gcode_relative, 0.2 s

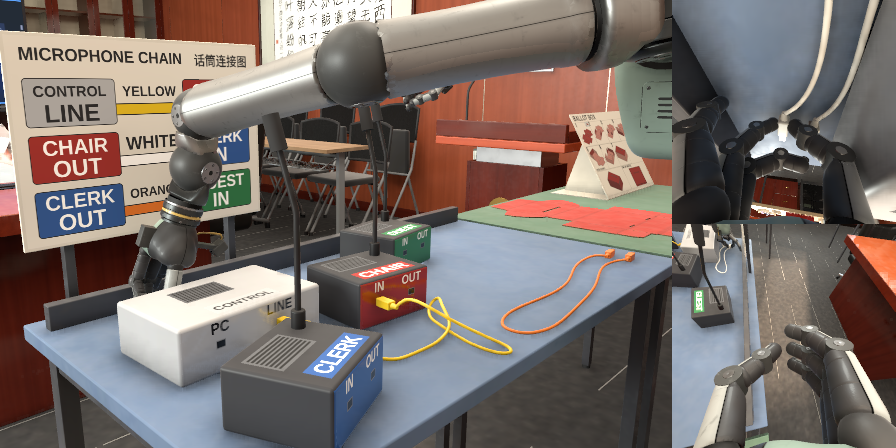R 704 -343 1102, 36 72 -59, 93 -29 22, 4, tips 0 -12 145, 23 10 147, 0 10 147, -23 10 147. L 689 497 800, 20 27 -94, -95 29 -11, 8, tips 0 13 144, 23 -69 147, 0 -13 148, -23 19 112. Base. Camera -43 1038 1135, 57 -79 -22, -81 -58 0

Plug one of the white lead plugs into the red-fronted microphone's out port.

T1 G91 G1 X0.0 Y0.0 Z0.0 A0.0 B0.0 C0.0 S4.8
T2 G91 G1 X-0.4 Y0.7 Z7.9 A0.0 B0.0 C0.0 S0.0
T2 M100 (thumb) 0.0 -2.9 0.9
